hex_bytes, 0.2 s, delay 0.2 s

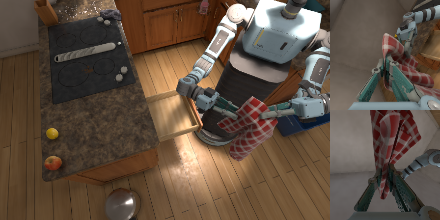R 262 622 289, 78 -12 -61, 62 29 73, 16. L 331 544 249, -95 31 -8, 21 78 59, 3. Camera 1970, 0 90 44, 100 0 0

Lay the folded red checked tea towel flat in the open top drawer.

800800800800800800E18800800800800800800FFF
